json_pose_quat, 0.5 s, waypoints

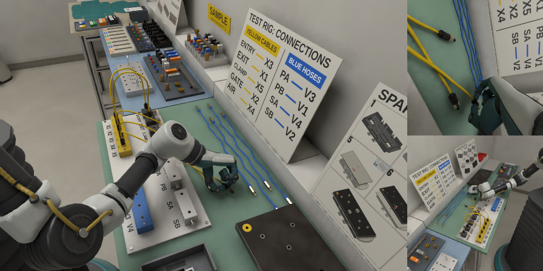R 324 -558 873, -32 -49 -81, 83 -56 1, 1, tips 17 35 106, 21 59 108, 6 44 65, -9 40 58, -21 40 53. Base. Camera -165 -668 1480, 72 27 -64, 35 -94 0
{"arm": {"position": [0.324, -0.558, 0.873], "rotation": [0.147, 0.841, 0.447, -0.267], "gripper": 0.001, "thumb": [0.017, 0.035, 0.106], "index": [0.021, 0.059, 0.108], "middle": [0.006, 0.044, 0.065], "ring": [-0.009, 0.040, 0.058], "little": [-0.021, 0.040, 0.053]}, "base": [0.000, 0.000, 0.000]}

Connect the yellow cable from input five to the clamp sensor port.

{"arm": {"position": [0.324, -0.558, 0.885], "rotation": [0.146, 0.841, 0.446, -0.268], "gripper": 0.000, "thumb": [0.019, 0.044, 0.102], "index": [0.020, 0.049, 0.102], "middle": [0.006, 0.045, 0.063], "ring": [-0.010, 0.043, 0.056], "little": [-0.021, 0.041, 0.050]}}
